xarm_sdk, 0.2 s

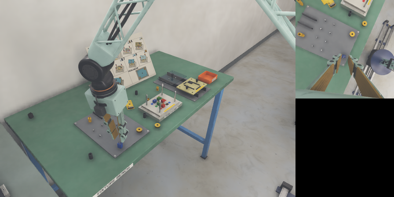R 789 152 88, -1 -16 -99, -95 -30 6, 30. Base. Camera 277 534 710, 55 -60 -57, -73 -68 1
arm.set_servo_cartesian([788.8, 151.8, 87.8, 176.4, -8.3, -71.9])
arm.set_gripper_position(145)
base.move(0.0, 0.0, 0.0)

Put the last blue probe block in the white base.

arm.set_servo_cartesian([790.6, 148.7, 81.5, 179.1, -1.9, -71.6])
